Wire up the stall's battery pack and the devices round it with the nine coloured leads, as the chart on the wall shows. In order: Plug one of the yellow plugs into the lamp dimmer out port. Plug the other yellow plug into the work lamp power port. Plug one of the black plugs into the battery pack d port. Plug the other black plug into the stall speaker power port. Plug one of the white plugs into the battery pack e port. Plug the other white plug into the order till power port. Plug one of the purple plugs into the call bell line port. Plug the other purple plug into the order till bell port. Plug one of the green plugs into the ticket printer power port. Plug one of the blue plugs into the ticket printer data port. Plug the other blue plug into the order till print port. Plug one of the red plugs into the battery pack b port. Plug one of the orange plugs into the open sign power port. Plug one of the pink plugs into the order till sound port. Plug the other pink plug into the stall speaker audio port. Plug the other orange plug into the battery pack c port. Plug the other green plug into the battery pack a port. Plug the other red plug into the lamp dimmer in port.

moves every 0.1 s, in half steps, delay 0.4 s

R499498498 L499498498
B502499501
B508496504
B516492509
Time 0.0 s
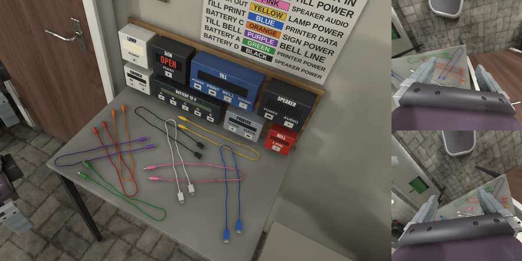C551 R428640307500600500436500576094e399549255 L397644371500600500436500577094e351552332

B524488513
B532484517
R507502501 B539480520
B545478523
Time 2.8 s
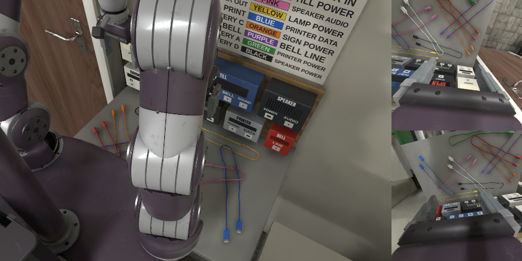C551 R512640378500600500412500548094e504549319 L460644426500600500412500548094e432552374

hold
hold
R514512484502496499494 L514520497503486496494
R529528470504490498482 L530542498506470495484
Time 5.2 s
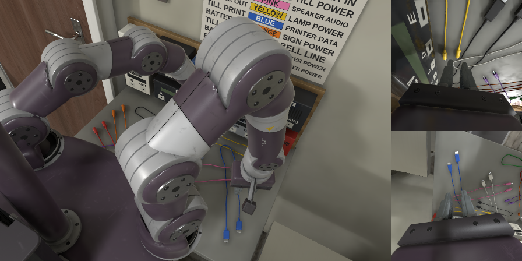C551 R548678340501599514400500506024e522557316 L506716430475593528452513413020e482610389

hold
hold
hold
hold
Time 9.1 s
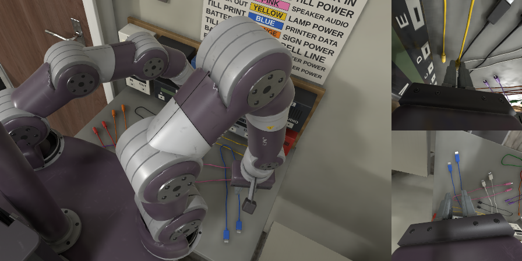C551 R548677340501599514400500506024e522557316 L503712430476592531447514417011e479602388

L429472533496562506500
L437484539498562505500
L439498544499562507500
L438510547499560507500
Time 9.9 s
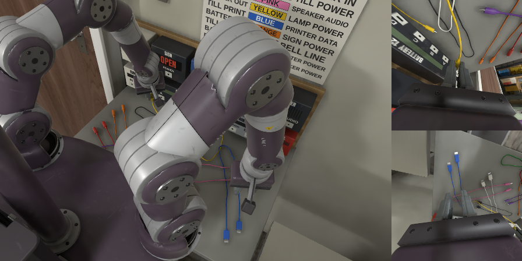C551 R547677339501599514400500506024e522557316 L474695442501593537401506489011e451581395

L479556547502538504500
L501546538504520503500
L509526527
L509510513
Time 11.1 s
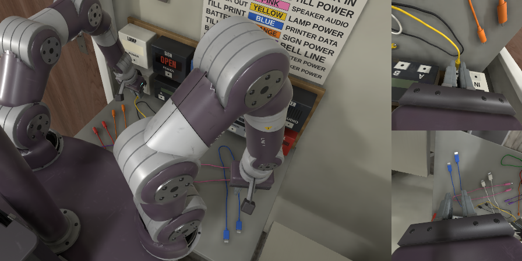C551 R547677339501599514400500506024e522557316 L462714461516594531411500546011e441599412

hold
hold
L501500497
hold
L499498498
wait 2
L498498501
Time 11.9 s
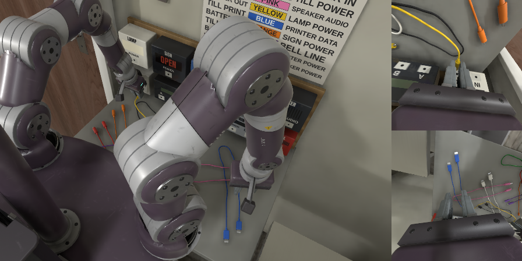C551 R547677339501599514400500506024e522557316 L462714461516594531411500546011e442599412

L496496504
L495494507500502500500
L495494507
L496494506
L502496508
L504498507
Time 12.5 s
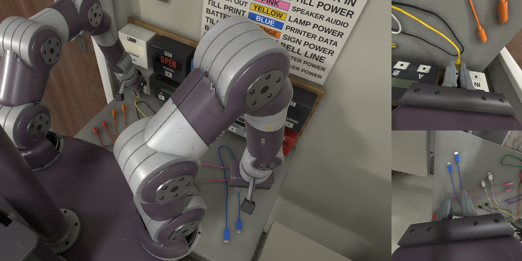C551 R547677339501599514400500506024e522557316 L462714462516594531411500546011e441598413

L504498509
L504498509
L504498509
L505498511
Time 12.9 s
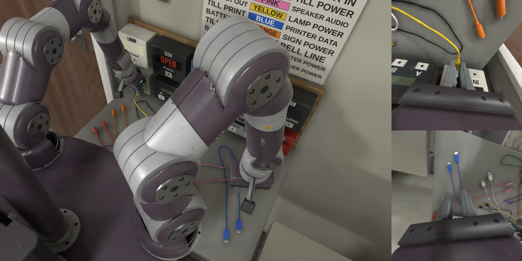C551 R547677339501599514400500506024e522557316 L462713464516594531412500547011e442598415

L507498514
L510498515
L510498515
hold
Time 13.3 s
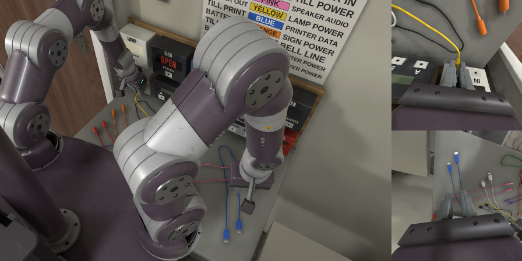C551 R547677339501599514400500506024e522557316 L462713465516594531412500547011e442598418

L504496509503502496500
L501496502
L499494498
L496494493
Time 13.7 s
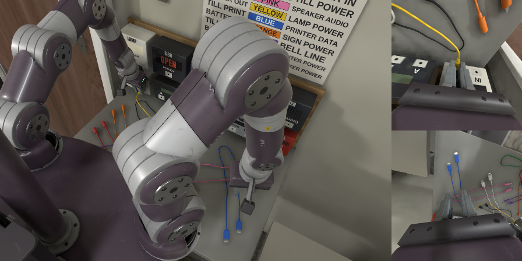C551 R547677339501599514400500506024e522557316 L463713467516594530412500547011e443598419

hold
L496496491
hold
L496496493
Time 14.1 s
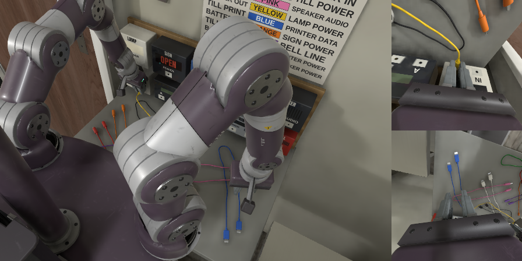C551 R547677340501599514400500506024e522557316 L463713467517594531412500547011e442598417

hold
hold
L498498496500500500500
hold
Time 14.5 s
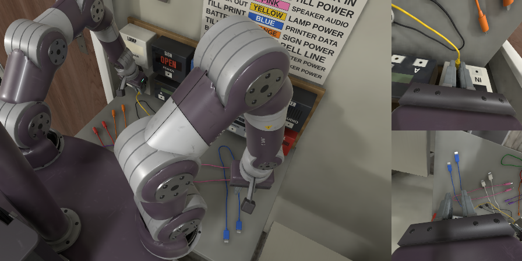C551 R547677340501599514400500506024e522557316 L463713467517593532412500547011e442598416

hold
hold
hold
L498498496500500500514
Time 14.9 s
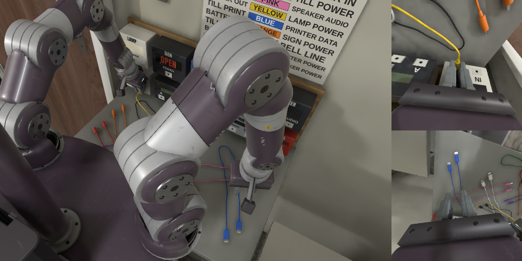C551 R547677339501599514400500506024e522557316 L463713467518593532412500547011e442598417

L498498496500500500511
hold
hold
L494488487
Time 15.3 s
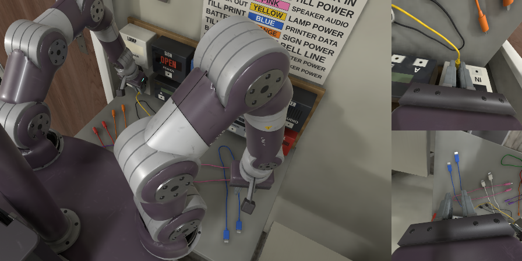C551 R547677339501599514400500506024e522557316 L463713467518593532412501547023e442598417

L483468471498500501500
L480456447498498501500
L486460422
L516472416498496501500
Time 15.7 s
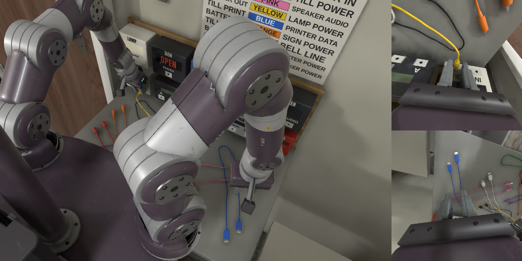C551 R547677340501599514400500506024e522557316 L462712466517593531412500547022e441597416

L558482428496494502500
L588490443496494502503
L599494448496494502500
L597494449496494502496
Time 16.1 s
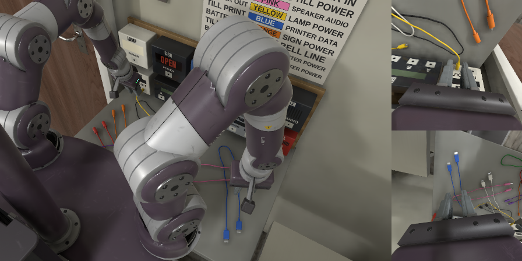C551 R547677339501599514400500506024e522557316 L462704452517593532411500546022e440589403

L595496448496494500500
L596500450496494500500
L597506453496494500500
L600512459498494501500
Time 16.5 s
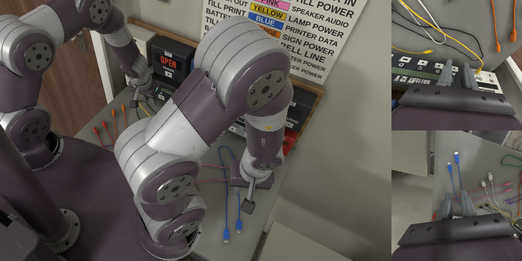C551 R547677340501599514400500506024e522557316 L482702440513594530409499541021e455586397

L602512462498494501500
L603514464497494499503
L602518467497494499500
L597524474497494499495
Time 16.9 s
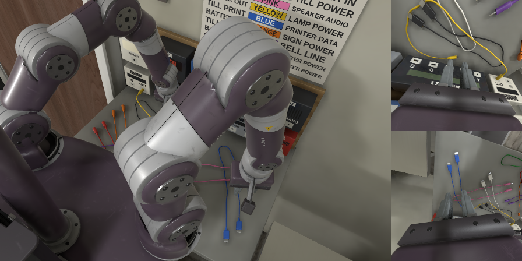C551 R547677339501599514400500506024e522557316 L503704431510595529407499536021e472588393

L592532483497494499500
L571540489497496499500
L539546494
L514536497
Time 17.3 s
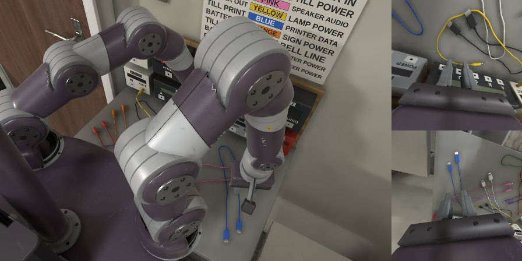C551 R547677339501599514400500506024e522557316 L526708424507596527405499531020e484599386

L503518501
hold
L496500502
L498500501
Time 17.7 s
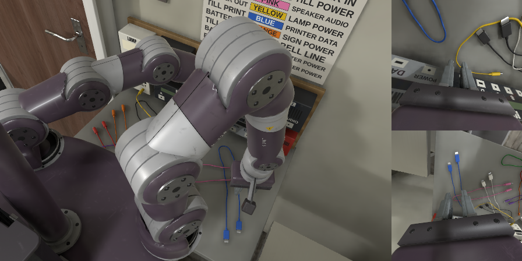C551 R548677339501599514400500506024e522557316 L536718422506596526404498529019e489612385

hold
hold
hold
hold
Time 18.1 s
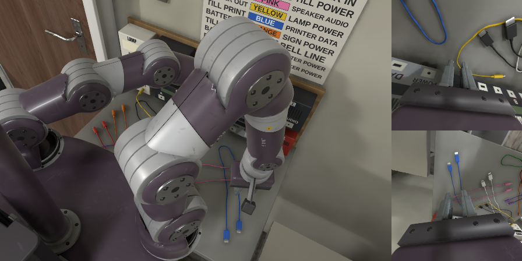C551 R547677339501599514400500506024e522557316 L537718422507596526404499530019e489613385

hold
L496498500
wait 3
L496508502501500497500
L496520504
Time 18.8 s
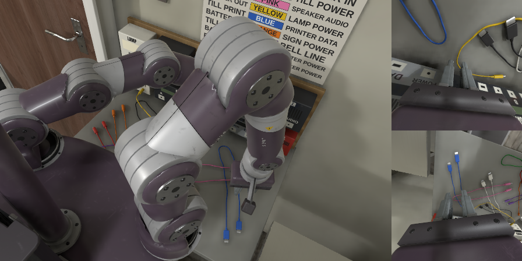C551 R547677339501599514400500506024e522557316 L536719422507596526404499530019e489613385

L497520504
L498514501
L497512499
L497510499
L497506499
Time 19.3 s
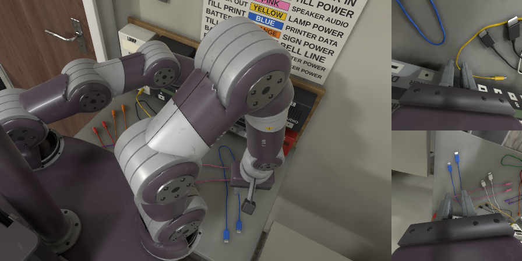C551 R547677339501599514400500506024e522557316 L536722423508596526404500530019e489616386

L497506499500500500481
L497504499
L497502499
hold
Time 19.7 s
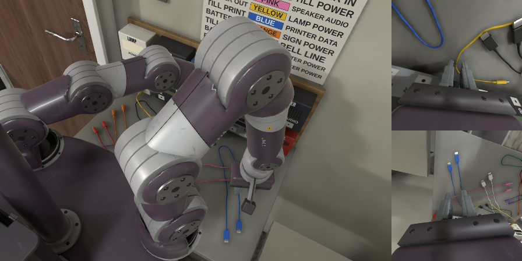C551 R547677339501599514400500506024e522557316 L536724423508596526404500530019e489618386

hold
hold
hold
L497498499
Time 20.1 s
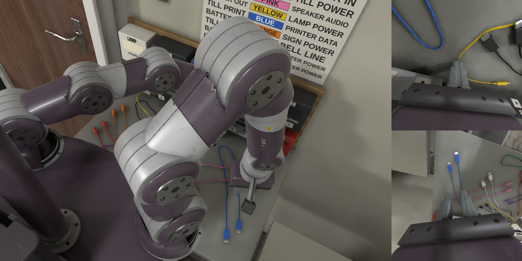C551 R547677339501599514400500506024e522557316 L536725423508596526404500530000e490619386

hold
hold
hold
L497500499500500500516
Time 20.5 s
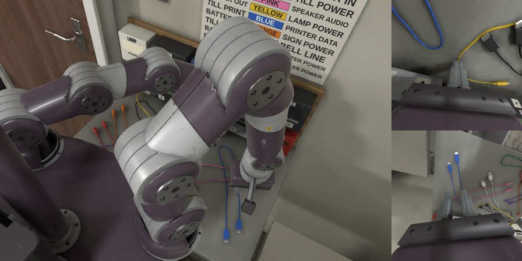C551 R547677339501599514400500506024e522557316 L536725423508596526404500530000e490619386

hold
hold
L497504495494506501500
L494508487487514502500
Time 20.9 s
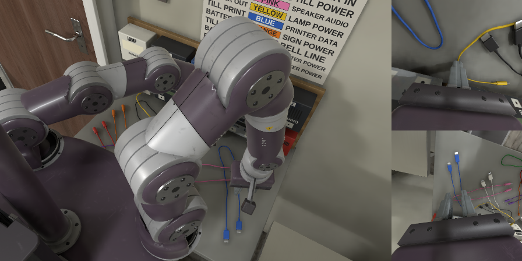C551 R547677339501599514400500506024e522557316 L536725423508596526404500530016e490619386

L494510487490512503500
L494510492
L493510495
L493510495496500502484
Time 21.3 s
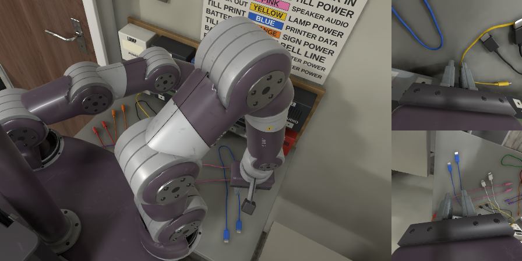C551 R547677339501599514400500506024e522557316 L536725422509597522406501534016e489619387

hold
hold
hold
hold
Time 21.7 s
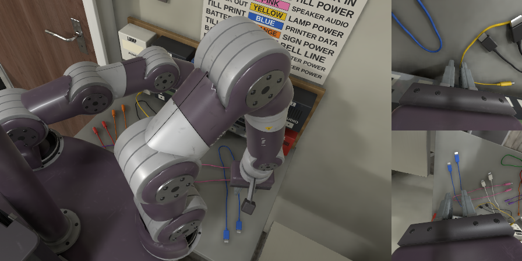C551 R547677339501599514400500506024e522557316 L536726422508598520407500536005e489619387

hold
L496506496
L497504495500498500500
L498498487502486499500
L498490479502478499500
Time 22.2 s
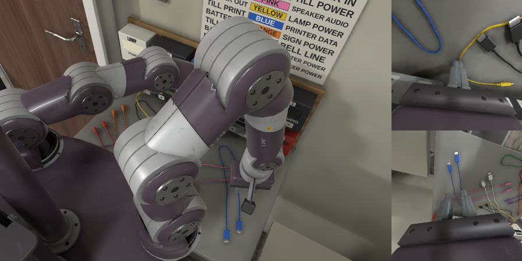C551 R547677339501599514400500506024e522557316 L536725421508598519407500537000e489619387

L501486479502478499500
L500486487502484499500
hold
L497496499499498498500
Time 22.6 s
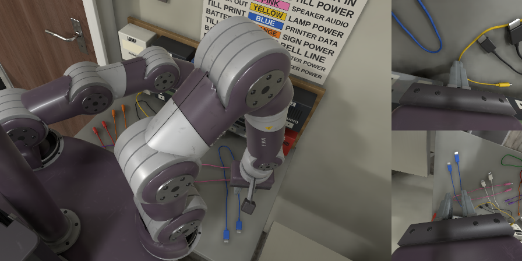C551 R547677339501599514400500506024e522557316 L536725420507598521405500530000e490618385

hold
hold
hold
L496500497495512503515
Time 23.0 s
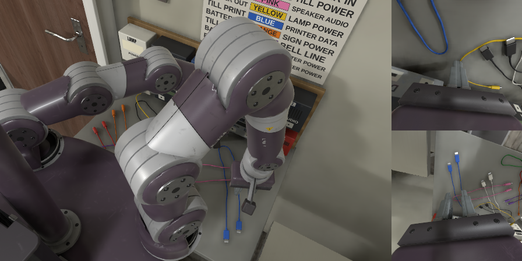C551 R547677339501599514400500506024e522557316 L536723418505597522402500521000e490617384

L496502497488522504500
L495504498485526505500
L494504501485526505500
L493502499485526505500
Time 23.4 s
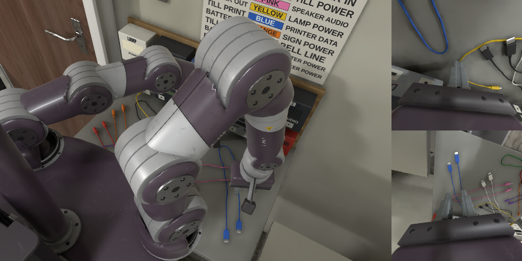C551 R547677339501599514400500506024e522557316 L536723418505598521402500522001e490617385

L493502499487524506500
L496506500493516504500
L497508499
L497508499
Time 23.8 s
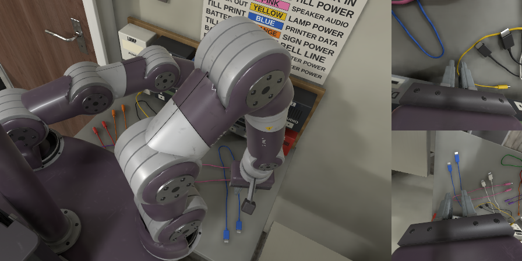C551 R547677339501599514400500506024e522557316 L535724418504599510409500541015e489619388

L497506499
hold
hold
L497500499500500500485
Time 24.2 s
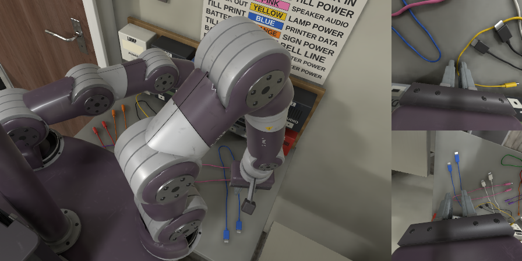C551 R547677339501599514400500506024e522557316 L535726417502600504413500549015e488623389

hold
hold
hold
hold
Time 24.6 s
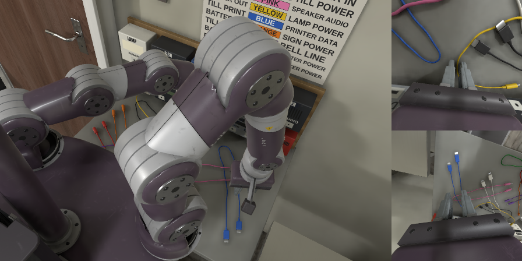C551 R547677339501599514400500506024e522557316 L535726417503600505413500549014e488623389

hold
L499492489500488500500
L501482479502474499500
L501470470502464499500
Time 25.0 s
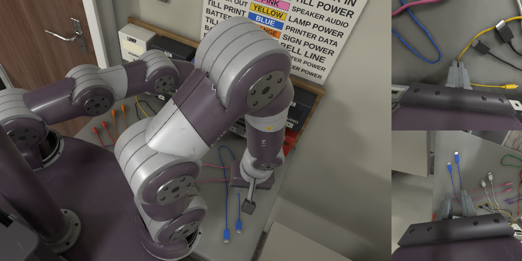C551 R547677339501599514400500506024e522557316 L535726417503600505413500549003e488623389

L495464464502458499500
L490464458500454500500
L484464454500454500500
L477466449500454500500
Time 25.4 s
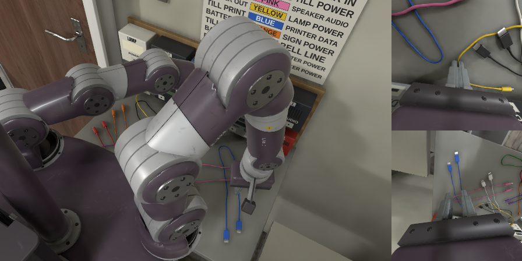C551 R547677339501599514400500506024e522557316 L535724415502600506407500537003e489618387

L469468444498458501500
L460474437498472501500
L450484436499488503500
L444496438499500503500
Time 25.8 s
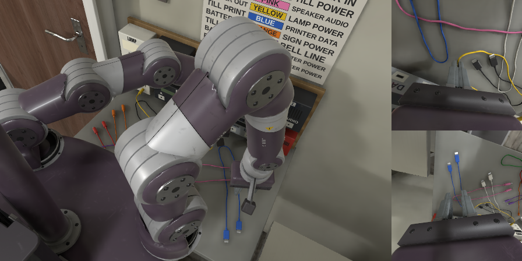C551 R547677339501599514400500506024e522557316 L533717405501600507400501504003e490607381

L444508441498508501500
L448524450498514501500
L455534460500516500500
L466532472500514500500
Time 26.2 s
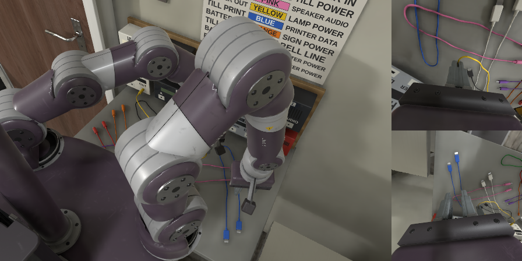C551 R547677339501599514400500506024e522557316 L524712392499600507401500486003e488596374

L478524482500510500500
L487514491500506500500
L492506497
L495502498
